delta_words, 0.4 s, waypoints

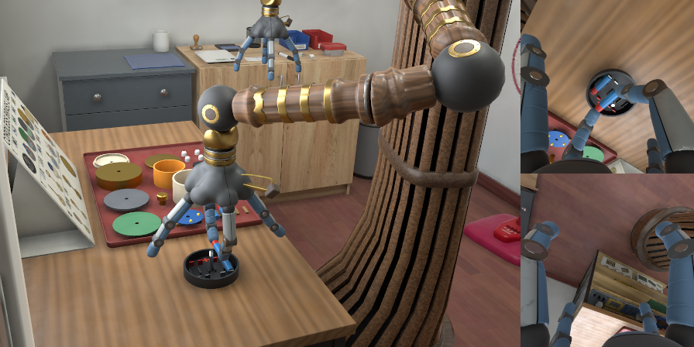R 48 521 2017, 0 100 0, 9 0 -100, 195, tips 0 -110 179, 109 0 179, 0 109 179, -109 0 179. L -58 615 988, 0 100 0, 35 0 -94, 46, tips 0 32 179, 132 0 169, 0 -33 179, -131 0 169. Base. Camera 681, 2 42 91, 100 -4 0

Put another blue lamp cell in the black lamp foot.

R tipaway 0t500500500i500500500m500500500r500500500 L down 4 away 1 tipaway 0 close 15t500496498i506500495m500506498r500500500 B500500500
